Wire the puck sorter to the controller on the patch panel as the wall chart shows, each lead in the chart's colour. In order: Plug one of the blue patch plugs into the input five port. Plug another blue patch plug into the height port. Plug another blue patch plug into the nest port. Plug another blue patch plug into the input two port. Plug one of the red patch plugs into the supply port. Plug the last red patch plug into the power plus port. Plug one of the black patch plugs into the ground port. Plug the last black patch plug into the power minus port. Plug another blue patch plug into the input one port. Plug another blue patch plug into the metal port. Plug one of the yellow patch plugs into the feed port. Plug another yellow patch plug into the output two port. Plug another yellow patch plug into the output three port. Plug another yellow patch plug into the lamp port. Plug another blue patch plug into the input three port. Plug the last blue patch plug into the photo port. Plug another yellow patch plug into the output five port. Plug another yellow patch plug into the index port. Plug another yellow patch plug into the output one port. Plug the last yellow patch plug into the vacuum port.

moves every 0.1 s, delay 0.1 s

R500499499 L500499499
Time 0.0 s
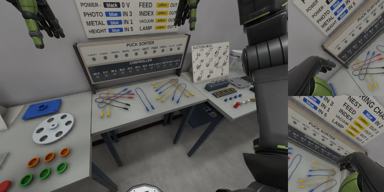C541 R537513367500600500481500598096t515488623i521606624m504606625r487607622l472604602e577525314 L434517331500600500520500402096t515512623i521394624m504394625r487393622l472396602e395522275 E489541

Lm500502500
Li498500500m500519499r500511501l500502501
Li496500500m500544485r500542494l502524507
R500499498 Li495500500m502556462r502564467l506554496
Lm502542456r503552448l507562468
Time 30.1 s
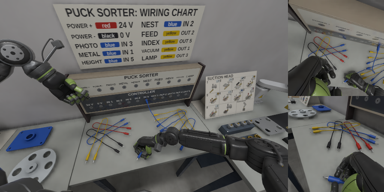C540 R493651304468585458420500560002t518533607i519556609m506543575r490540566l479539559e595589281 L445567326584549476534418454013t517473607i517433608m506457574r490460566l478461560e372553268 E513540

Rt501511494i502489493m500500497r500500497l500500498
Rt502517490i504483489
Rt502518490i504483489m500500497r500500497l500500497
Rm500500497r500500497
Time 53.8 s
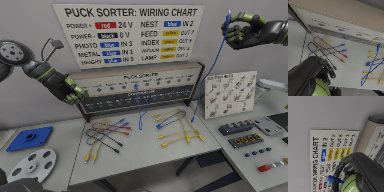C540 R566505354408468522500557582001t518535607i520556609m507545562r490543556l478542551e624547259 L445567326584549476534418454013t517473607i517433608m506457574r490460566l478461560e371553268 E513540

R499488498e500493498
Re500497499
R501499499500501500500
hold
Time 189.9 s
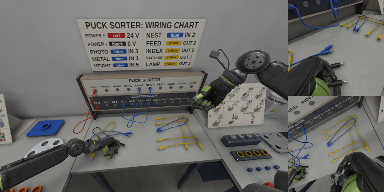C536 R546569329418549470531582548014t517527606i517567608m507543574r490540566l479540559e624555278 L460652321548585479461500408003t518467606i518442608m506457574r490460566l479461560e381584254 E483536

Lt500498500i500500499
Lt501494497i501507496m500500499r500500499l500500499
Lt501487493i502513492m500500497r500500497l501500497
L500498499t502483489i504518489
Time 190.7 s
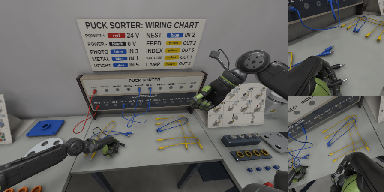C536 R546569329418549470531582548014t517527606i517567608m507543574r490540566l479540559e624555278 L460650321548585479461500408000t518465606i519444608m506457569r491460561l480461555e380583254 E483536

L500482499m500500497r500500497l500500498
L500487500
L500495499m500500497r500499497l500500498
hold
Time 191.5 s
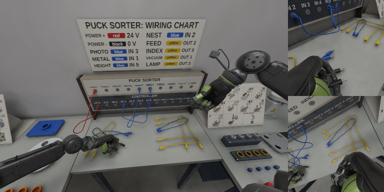C536 R546569329418549470531582548014t517527606i517567608m507543574r490540566l479540559e624555278 L460645321548585479461500408000t518465606i519444608m506456564r490459557l479460552e380581254 E483536

Lm500499499r500498499l500499499
hold
L499497499
L499491499500500499500
L498482501498499498500
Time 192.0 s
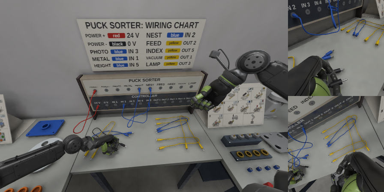C536 R546569329418549470531582548014t517527606i517567608m507543574r490540566l479540559e624555278 L460644321549585479461500408000t518465606i519444608m506455563r490457556l478459551e379580254 E483536

L495469504495496496500e496485501
L492458507491493494500
L488451510487491490500
L485449513484490487500
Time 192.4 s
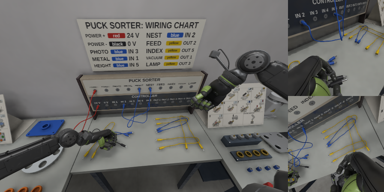C536 R546569329418549470531582548014t517527606i517567608m507543574r490540566l479540559e624555278 L458630323556579475468493406000t518465606i519444608m506455563r490457556l478459551e377574253 E483536

L485447514483490485500
L486447513484490484500e498487501
L486448513486491484500
L486449513487491485500
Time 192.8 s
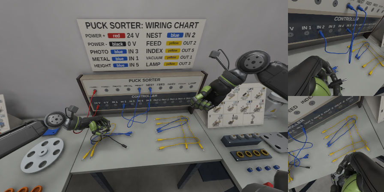C536 R546569329418549470531582548014t517527606i517567608m507543574r490540566l479540559e625555277 L452608329576557469479476405000t518465606i519444608m506455563r490457556l478459551e376569253 E483536

L489448510487492486500
L492447507488492488500
L494446504489493490500e499481502
L495446502490493491500e498480499
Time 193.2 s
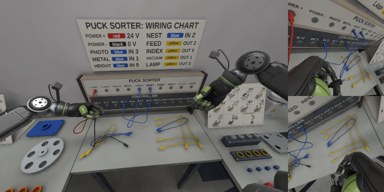C536 R546569329418549470531582548014t517527606i517567608m507543574r490540566l479540559e625555277 L449585334589535471484463409000t518465606i519444608m506455563r490457556l478459551e376563253 E483536

L495445502490493491500e498479499
L495445502491493490500e500482501
L494445502492494490500e501482501
L492444501493494489500
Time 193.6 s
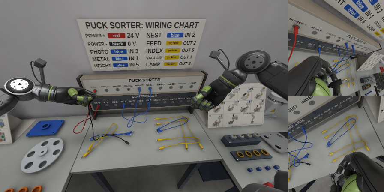C536 R546569329418549470531582548014t517527606i517567608m507543574r490540566l479540559e624555278 L447561335595518476488452413000t518465606i519444608m506455563r490457556l478459551e375555253 E483536

L493445501493494489500
L494443501494495489500e503491504
L496444500495495489500e504495507
L495444500496495488500e504495506
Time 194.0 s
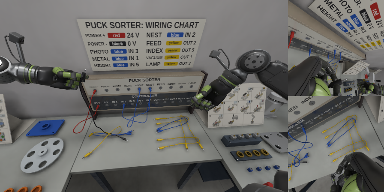C536 R546569329418549470531582548014t517527606i517567608m507543574r490540566l479540559e625555278 L444536337599501483487446417000t518465606i519444608m506455563r490457556l478459551e376550254 E483536

L495443501497495488500e506493510
L496443501498496488500e508491513
L497446502499496489500
L497451502499496490500
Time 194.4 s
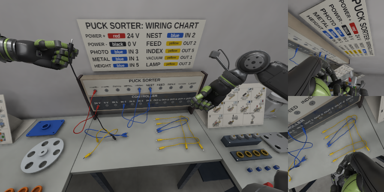C536 R546569329418549470531582548014t517527606i517567608m507543574r490540566l479540559e625555277 L442509338598482491482445418000t518464606i519444608m506455563r490457556l478459551e379546258 E483536

L496461501500497492500e508493511
L496474499500498494500e506497510
L497488499
hold
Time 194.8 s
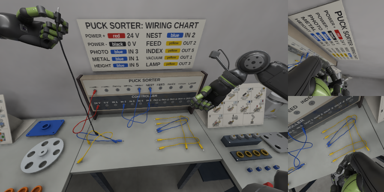C536 R546569329418549470531582548014t517527606i517567608m507543574r490540566l479540559e624555277 L441497339596474494480446418000t518464606i519444608m506455563r490457556l478459551e381544261 E483536

hold
hold
hold
hold
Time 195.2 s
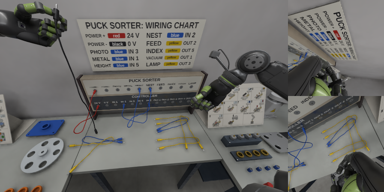C536 R546569329418549470531582548014t517527606i517567608m507543574r490540566l479540559e625555277 L441497339596473494480446418000t518464606i519444608m506455563r490457556l478459551e381544261 E483536

hold
hold
hold
hold
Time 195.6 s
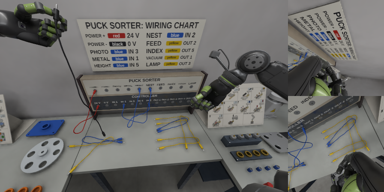C536 R546569329418549470531582548014t517527606i517567608m507543574r490540566l479540559e624555277 L441497339596473494480446418000t518464606i519444608m506455563r490457556l478459551e381544260 E483536

hold
hold
hold
hold
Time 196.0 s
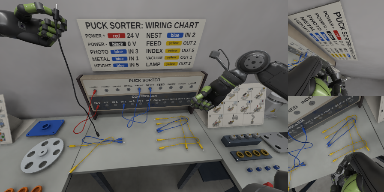C536 R546569329418549470531582548014t517527606i517567608m507543574r490540566l479540559e624555277 L441497339596473494480446418000t518464606i519444608m506455563r490457556l478459551e381544260 E483536

hold
hold
hold
hold
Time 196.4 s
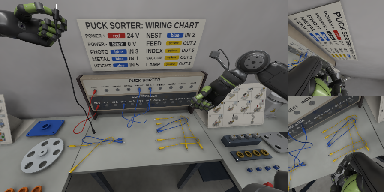C536 R546569329418549470531582548014t517527606i517567608m507543574r490540566l479540559e624555277 L441497339596473494480446418000t518464606i519444608m506455563r490457556l478459551e381544260 E483536

hold
hold
hold
hold
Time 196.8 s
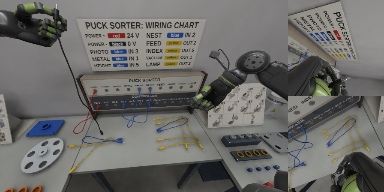C536 R546569329418549470531582548014t517527606i517567608m507543574r490540566l479540559e624555277 L441497339596473494480446418000t518464606i519444608m506455563r490457556l478459551e381544260 E483536

hold
hold
hold
hold
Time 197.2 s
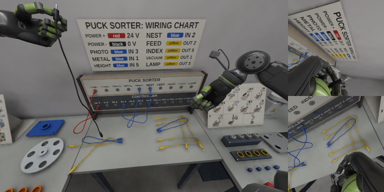C536 R546569329418549470531582548014t517527606i517567608m507543574r490540566l479540559e624555277 L441497339596473494480446418000t518464606i519444608m506455563r490457556l478459551e381544260 E483536

hold
hold
hold
hold
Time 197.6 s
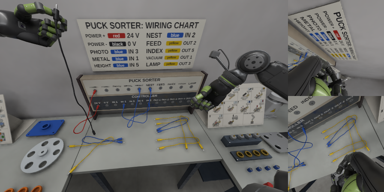C536 R546569329418549470531582548014t517527606i517567608m507543574r490540566l479540559e624555277 L441497339596473494480446418000t518464606i519444608m506455563r490457556l478459551e381544260 E483536

hold
hold
hold
Lt501484491i503517489l500499500
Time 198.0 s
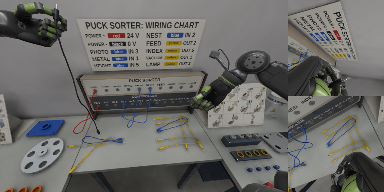C536 R546569329418549470531582548014t517527606i517567608m507543574r490540566l479540559e624555277 L441497339596473494480446418000t518464606i519444608m506455563r490457556l478459551e381544260 E483536

hold
hold
hold
hold
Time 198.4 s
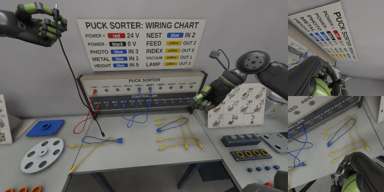C536 R546569329418549470531582548014t517527606i517567608m507543574r490540566l479540559e624555277 L441497339596473494480446418000t518465606i519444608m506455563r490457556l478458551e381544260 E483536

hold
hold
hold
hold
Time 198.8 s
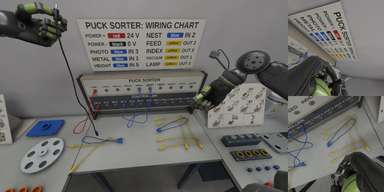C536 R546569329418549470531582548014t517527606i517567608m507543574r490540566l479540559e624555277 L441497339596473494480446418000t518465606i519444608m506455563r490457556l478458551e381544260 E483536

hold
hold
hold
hold
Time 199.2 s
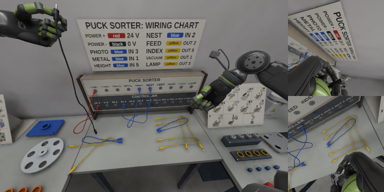C536 R546569329418549470531582548014t517527606i517567608m507543574r490540566l479540559e624555277 L441497339596473494480446418000t518465606i519444608m506455563r490457556l478458551e381544260 E483536

hold
hold
hold
hold
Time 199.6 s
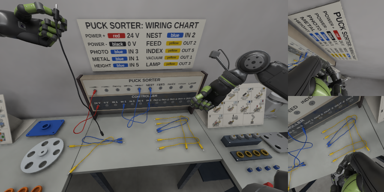C536 R546569329418549470531582548014t517527606i517567608m507543574r490540566l479540559e624555277 L441497339596473494480446418000t518465606i519444608m506455563r490457556l478458551e381544260 E483536

hold
hold
hold
hold
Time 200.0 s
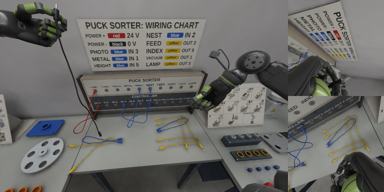C536 R546569329418549470531582548014t517527606i517567608m507543574r490540566l479540559e624555277 L441497339596473494480446418000t518465606i519444608m506455563r490457556l478458551e381544260 E483536

hold
hold
hold
hold
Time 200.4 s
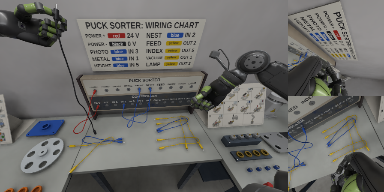C536 R546569329418549470531582548014t517527606i517567608m507543574r490540566l479540559e624555277 L441497339596473494480446418000t518465606i519444608m506455563r490457556l478458551e381544260 E483536

hold
hold
hold
hold
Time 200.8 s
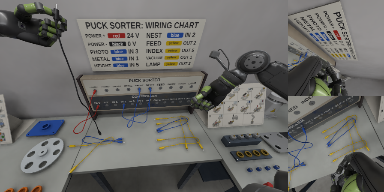C536 R546569329418549470531582548014t517527606i517567608m507543574r490540566l479540559e624555277 L441497339596473494480446418000t518465606i519444608m506455563r490457556l478458551e381544260 E483536

hold
hold
hold
hold
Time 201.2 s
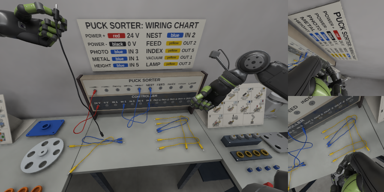C536 R546569329418549470531582548014t517527606i517567608m507543574r490540566l479540559e624555277 L441497339596473494480446418000t518465606i519444608m506455563r490457556l478458551e381544260 E483536

hold
hold
hold
hold
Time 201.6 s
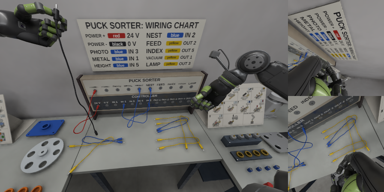C536 R546569329418549470531582548014t517527606i517567608m507543574r490540566l479540559e624555277 L441497339596473494480446418000t518465606i519444608m506455563r490457556l478458551e381544260 E483536

hold
hold
hold
hold
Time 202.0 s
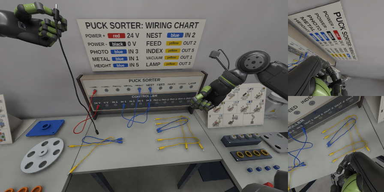C536 R546569329418549470531582548014t517527606i517567608m507543574r490540566l479540559e624555277 L441497339596473494480446418000t518465606i519444608m506455563r490457556l478458551e381544260 E483536

hold
hold
Lt502484491i503517488
hold
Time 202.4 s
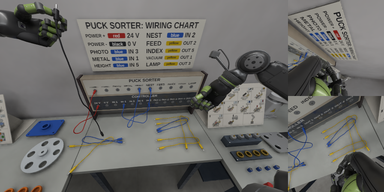C536 R546569329418549470531582548014t517527606i517567608m507543574r490540566l479540559e624555277 L441497339596473494480446418000t518465606i519444608m506455563r490457556l478458551e381544260 E483536

hold
hold
hold
hold
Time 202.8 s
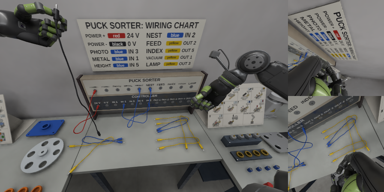C536 R546569329418549470531582548014t517527606i517567608m507543574r490540566l479540559e624555277 L441497339596473494480446418000t518465606i519444608m506455563r490457556l478458551e381544260 E483536

hold
hold
hold
hold
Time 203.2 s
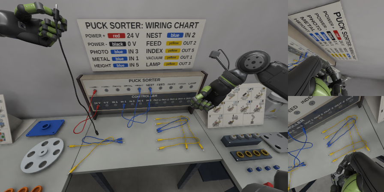C536 R546569329418549470531582548014t517527606i517567608m507543574r490540566l479540559e624555277 L441497339596473494480446418000t518465606i519444608m506455563r490457556l478458551e381544260 E483536

hold
hold
hold
hold
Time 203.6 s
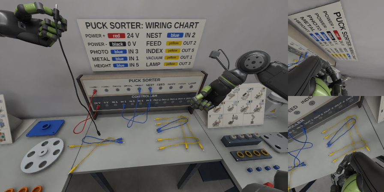C536 R546569329418549470531582548014t517527606i517567608m507543574r490540566l479540559e624555277 L441497339596473494480446418000t518465606i519444608m506455563r490457556l478458551e381544260 E483536

hold
hold
hold
hold
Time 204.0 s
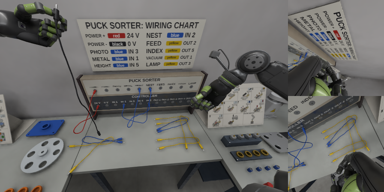C536 R546569329418549470531582548014t517527606i517567608m507543574r490540566l479540559e624555277 L441497339596473494480446418000t518465606i519444608m506455563r490457556l478458551e381544260 E483536

hold
hold
hold
hold
hold
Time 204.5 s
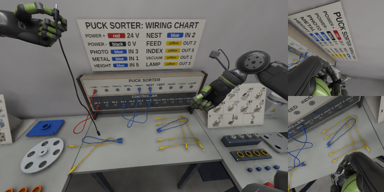C536 R546569329418549470531582548014t517527606i517567608m507543574r490540566l479540559e624555277 L441497339596473494480446418000t518465606i519444608m506455563r490457556l478458551e381544260 E483536

hold
L506502496
L515505494500499501500
L526509492499497503500
L536512491499495503500
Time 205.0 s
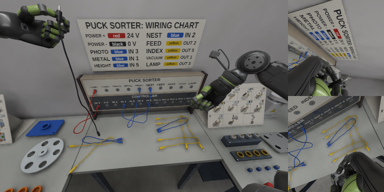C536 R546569329418549470531582548014t517527606i517567608m507543574r490540566l479540559e625555277 L446499338597474496482446418000t518465606i519444608m506455563r490457556l478458551e380545259 E483536

L543514490499495504500
L546515489498495504500
L547515489498495504500e502484497
L547515489499495504500
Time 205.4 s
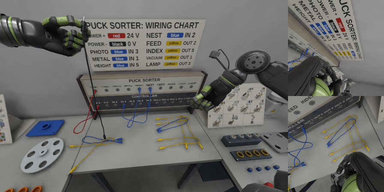C536 R546569329418549470531582548014t517527606i517567608m507543574r490540566l479540559e624555278 L464505335598480503491443418000t518465606i519444608m506455563r490457556l478458551e380541258 E483536

L547515488499495504500
L546515487498494504500
L546515486498494504500
L545514487498495504500
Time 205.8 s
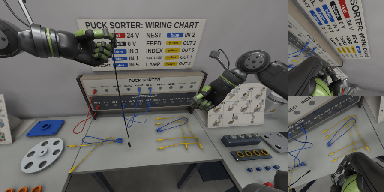C536 R546569329418549470531582548014t517527606i517567608m507543574r490540566l479540559e624555278 L487513330598486513502441419000t518465606i519444608m506455563r490457556l478458551e384528258 E483536

L544515489498495504500
L540516491498494505500e530460504
L527520495498493505500e522481510
L513523499498493506500e508525529
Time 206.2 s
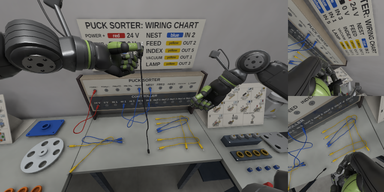C536 R546569329418549470531582548014t517527606i517567608m507543574r490540566l479540559e624555278 L503520327598493519511440421000t518465606i519444608m506455563r490457556l478458551e395515261 E483536

L495524507497491506500e499547534
L479522516497489507500e496531517
L469517521498489508500
L465512524498490509500
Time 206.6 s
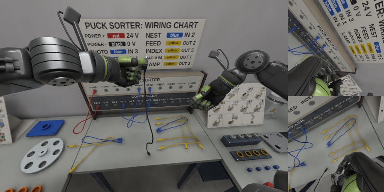C536 R546569329418549470531582548014t517527606i517567608m507543574r490540566l479540559e624555277 L498532334594505534530439427000t518465606i519444608m506455563r490457556l478458551e393528268 E483536

L463512525497489509500
L462516524497488510500
L463527520496486513500e499495496
L465538516494484515500e503494500
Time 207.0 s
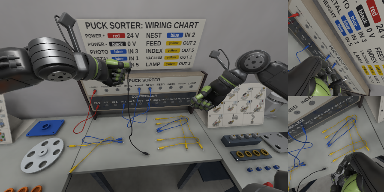C536 R546569329418549470531582548014t517527606i517567608m507543574r490540566l479540559e624555278 L483538344586519547548441435000t518465606i519444608m506455563r490457556l478458551e391527266 E483536

L467547512493482516500e507496505
L469553508493482518500e510501511
L470555506492483519500e510514518
L469556507491483518500e510527523
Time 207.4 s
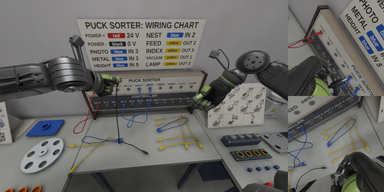C536 R546569329418549470531582548014t517527606i517567608m507543574r490540566l479540559e624555278 L467564351561547564579453460000t518465606i519444608m506455563r490457556l478458551e394529270 E483536

L469557508491483518500e513530524
L469558509490484518500e516527523
L469557509490485518500i504517487e516533522
L468556509489486518500e515542520
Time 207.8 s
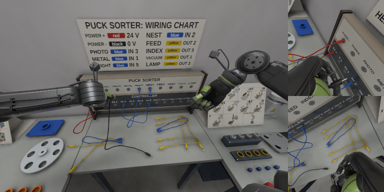C536 R546569329418549470531582548014t517527606i517567608m507543574r490540566l479540559e624555277 L454586354534566567594470482000t518465606i519444608m506455563r490457556l478458551e399542279 E483536

L468556509488487517500e519540519
L470555510488488516500e521531516
L475547514490491514500e524523515
L481537520493493510500e525519513
